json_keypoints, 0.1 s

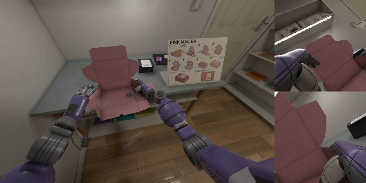R 647 -48 805, 23 93 -29, 96 -16 25, 96, tips 17 -12 123, 21 106 124, 4 107 125, -13 107 122. L 503 134 884, 73 -24 -64, -61 20 -77, 96, tips 15 12 123, 21 -106 124, 4 -106 125, -12 -107 122. Base. Head -11 46. Camera 186 -16 1230, 68 -14 -72, -20 -98 0
{"right": {"points": [619.0, -159.3, 839.8, 591.1, -38.6, 790.7, 702.0, -56.9, 819.6], "thumb": [17.3, -12.0, 123.2], "index": [21.1, 105.6, 124.2], "middle": [4.1, 106.6, 124.7], "ring": [-12.5, 106.8, 121.6]}, "left": {"points": [415.9, 162.2, 961.4, 468.0, 145.1, 839.9, 538.7, 122.1, 928.9], "thumb": [15.1, 12.3, 123.0], "index": [20.9, -105.7, 124.2], "middle": [4.2, -106.3, 125.2], "ring": [-12.4, -107.0, 121.8]}, "base": [0.0, 0.0, 0.000], "head": [-0.200, 0.798]}

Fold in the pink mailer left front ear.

{"right": {"points": [617.1, -158.1, 830.7, 590.0, -37.3, 781.4, 700.1, -55.3, 813.2], "thumb": [1.2, -11.3, 121.0], "index": [21.3, 108.5, 122.9], "middle": [4.1, 106.5, 124.8], "ring": [-12.6, 106.7, 121.6]}, "left": {"points": [416.9, 161.8, 960.9, 468.9, 144.8, 839.4, 539.8, 121.8, 928.3], "thumb": [14.7, 12.1, 123.1], "index": [21.0, -105.5, 124.4], "middle": [4.2, -106.5, 125.2], "ring": [-12.4, -107.1, 121.8]}, "base": [0.2, 0.0, 0.000]}
